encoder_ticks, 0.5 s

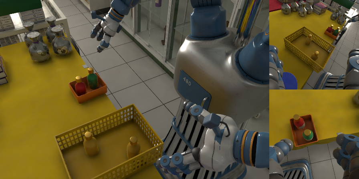R joints -36 37 -68 138 139 27 -50, 432 -324 226, 58 -15 -80, -24 -97 1, 72, tips 0 -48 116, 15 46 117, -15 46 118. L joints 34 26 0 105 56 64 -25, 482 264 325, 41 -81 -42, -77 -55 31, 115, tips 0 72 116, 15 -71 117, -15 -71 117. Torso joints 205. Camera 705 465 726, -35 -63 -69, -87 49 0
1636,2471,1276,3613,3631,2354,1478,72,0,-48,116,15,46,117,-15,46,118,2433,2349,2048,3238,2682,2775,1761,115,0,72,116,15,-71,117,-15,-71,117,205

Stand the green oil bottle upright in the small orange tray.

done
